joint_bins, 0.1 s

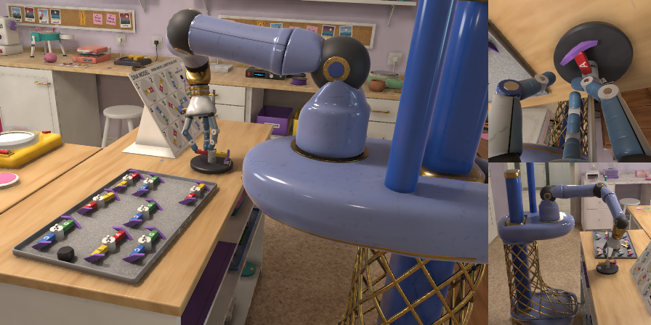R joints 7 81 -66 79 68 85 67, 420 -311 839, -18 25 -95, -84 -55 2, 24, tips 0 -30 147, 10 6 147, -9 15 146. Torso joints 590. Base. Camera 83 822 1270, 17 -91 -38, -98 -20 4

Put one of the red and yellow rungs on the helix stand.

130 126 129 132 133 128 145 42 128 128 128 128 128 128 128 128 128 128 128 128 128
